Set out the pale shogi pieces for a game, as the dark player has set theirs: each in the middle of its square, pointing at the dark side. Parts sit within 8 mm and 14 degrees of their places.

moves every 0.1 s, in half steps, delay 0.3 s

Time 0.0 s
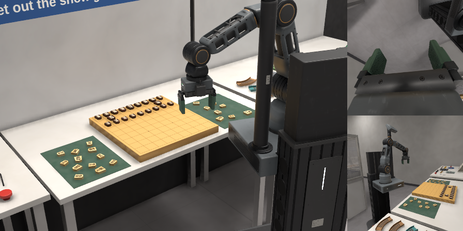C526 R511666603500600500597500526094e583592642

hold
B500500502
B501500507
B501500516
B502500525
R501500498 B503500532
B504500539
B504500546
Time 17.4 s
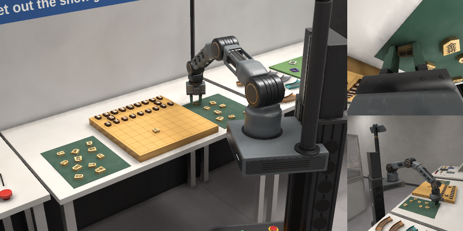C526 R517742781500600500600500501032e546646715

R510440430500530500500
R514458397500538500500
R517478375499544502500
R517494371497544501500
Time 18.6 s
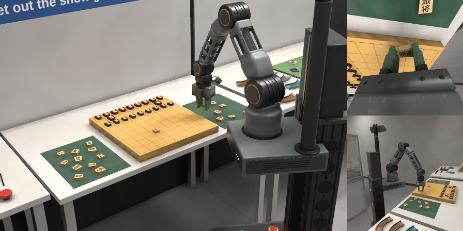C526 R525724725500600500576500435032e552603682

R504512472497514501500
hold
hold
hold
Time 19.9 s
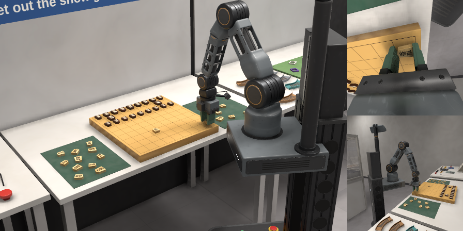C526 R527732709500600499559500419032e548605682

R500502500500500500500
hold
hold
hold
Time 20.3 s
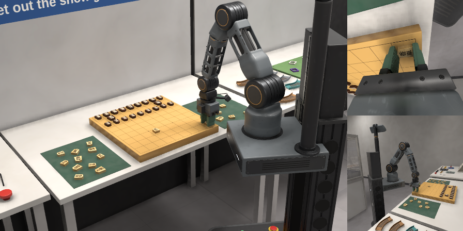C526 R527734709499600500558500419032e547605683

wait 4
R502500501
hold
hold
hold
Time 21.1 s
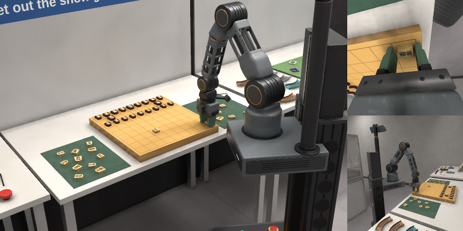C526 R527734709500600500558500419041e547605683

R500478500
R502458504501498498500
R510454525501486498500
R518466552500470500500
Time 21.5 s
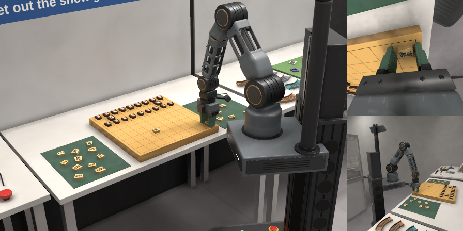C526 R527734709500600500558500419041e547605683

R529480583500454500500
R536492599500442500500
R539498609500436500500
R540500611500434500500
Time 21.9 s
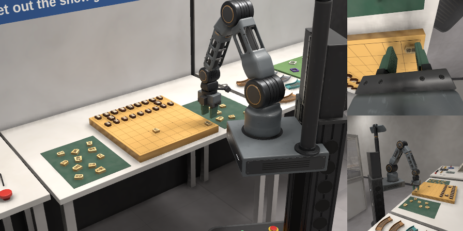C526 R531725719500600500573500432041e554602681

R540500611501434498500
R538500610501434498500
R536504609501434498500
R536510609500434500500
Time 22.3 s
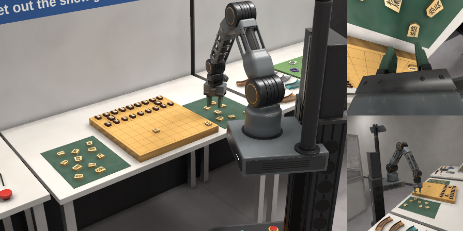C526 R539725742500600500596500472041e558608693

R536526599500434500500
R529540583502436501500
R519548555503444499500
R508544529501458498500
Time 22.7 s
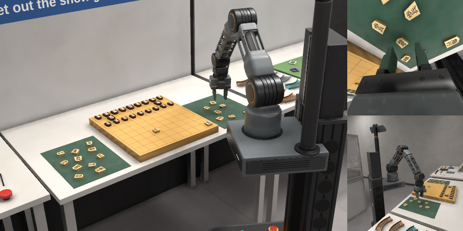C526 R547727764500600499598500519041e562618704

R501528510501478498500
hold
R500500500502500501500
hold
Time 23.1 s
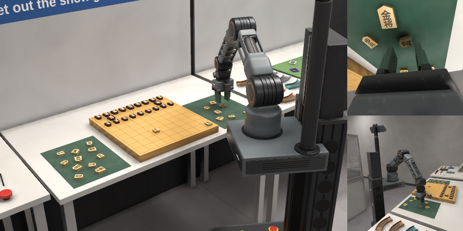C526 R549735771500600499588500547041e562626710

hold
R499514502
R501528503
R501532503
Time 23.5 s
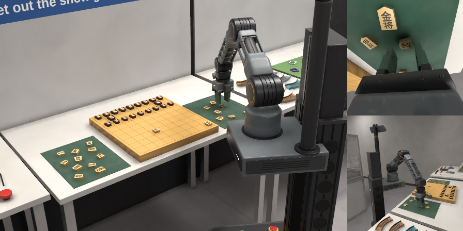C526 R549735772500600500588500548041e562627711

R500526500500498500481
R500516500
R500508500500500500500
hold
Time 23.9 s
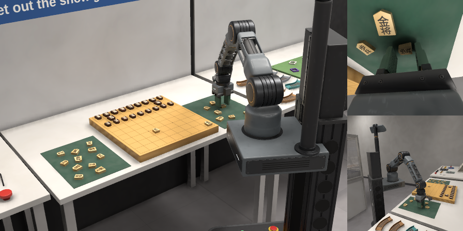C526 R550741772500600500588500548041e562630713

R500500500
hold
hold
hold
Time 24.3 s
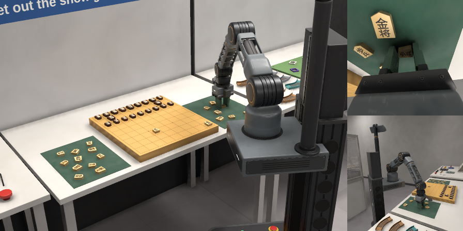C526 R550742772500600500588500548029e562631713

hold
R500476500
R497450498500502500500
R490432489500518500500
R480430475500536500500
R459440450500556500500
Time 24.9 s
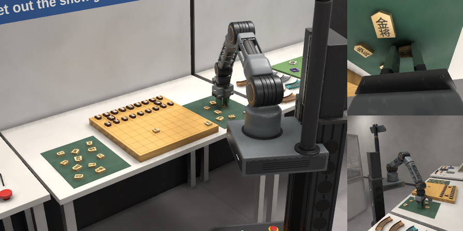C526 R550741772500600500588500548029e562630713

R439456425500570500500
R425476409498578499500
R422492404497578501500
R422502404499578502500
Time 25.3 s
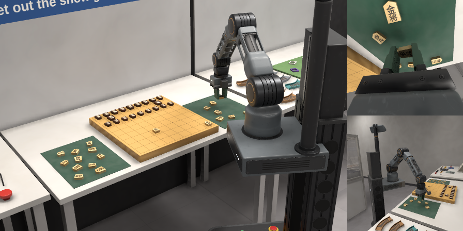C526 R543726765500600501598500520029e559617702

R422502404500580500500
R425504409500580500500
R432508418499576502500
R447514435499564502500
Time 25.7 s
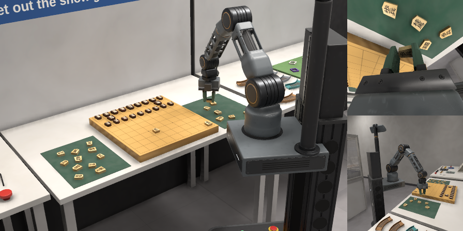C526 R529724748500600500596500471029e553611695

R464518456499548502500
R481514478500528500500
hold
R500500500500502500500
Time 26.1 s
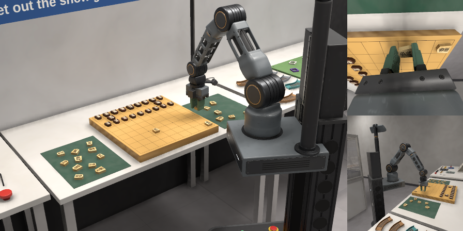C526 R515725731500600500568500427029e546609687

hold
R500502500
R498514499500498500500
R498526499
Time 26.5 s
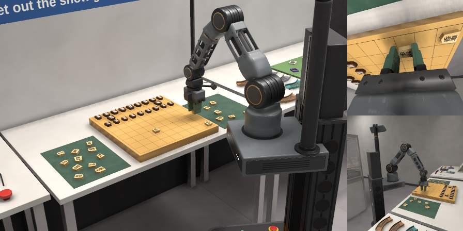C526 R513727728500600500558500418029e545609687

R500530500500498500500
R500524500
R500516500
R500510500500500500510
